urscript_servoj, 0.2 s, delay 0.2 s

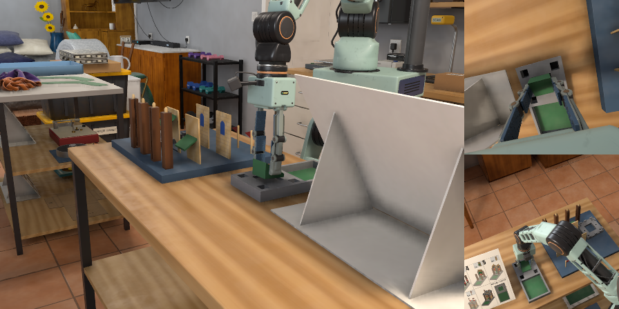R joints -18 46 -14 96 19 36 12, 575 88 884, 8 4 -100, -31 -95 -6, 48. Torso joints 405. Base. Camera 1335 655 1183, -72 -63 -29, -66 75 1
servoj([-0.3199, 0.7966, -0.2380, 1.6684, 0.3382, 0.6277, 0.2106])
rq_move(165)
set_torso([0.405])
set_base([0.000, 0.000, 0.0000])

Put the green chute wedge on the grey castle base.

servoj([-0.3201, 0.8001, -0.2349, 1.6863, 0.3374, 0.6064, 0.2054])
rq_move(183)
set_base([0.000, 0.000, -0.0001])
